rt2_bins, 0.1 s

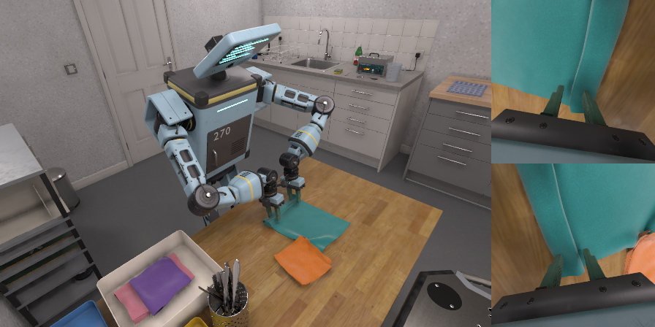R 359 -9 787, 21 1 -98, 98 1 21, 39. L 359 149 787, 21 1 -98, -98 -1 -21, 36. Base. Camera 917 -710 1651, -61 58 -54, 71 70 -4

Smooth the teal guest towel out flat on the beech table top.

0 129 128 130 128 128 128 166 128 128 130 128 128 128 172 128 128 128
